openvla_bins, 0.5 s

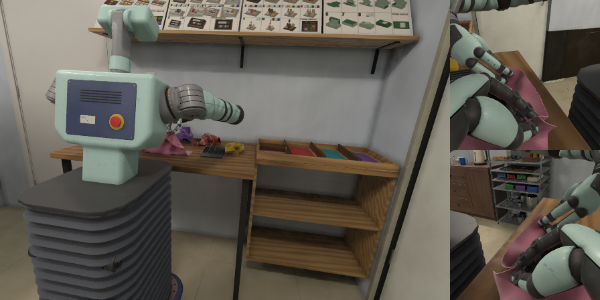R -265 -94 1125, -12 86 -49, -99 -8 8, 0, tips 13 36 103, 17 46 104, 3 47 103. L -382 -104 1136, -11 86 -49, -99 -8 9, 0, tips 13 -36 102, 18 -45 104, 3 -45 103. Base. Camera 1158, 6 -96 -27

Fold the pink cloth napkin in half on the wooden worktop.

130 130 137 128 128 128 0 128 128 128 128 128 128 128 128 128 128 130 136 128 128 128 0 128 128 128 128 128 128 128 128 128 128 128 128
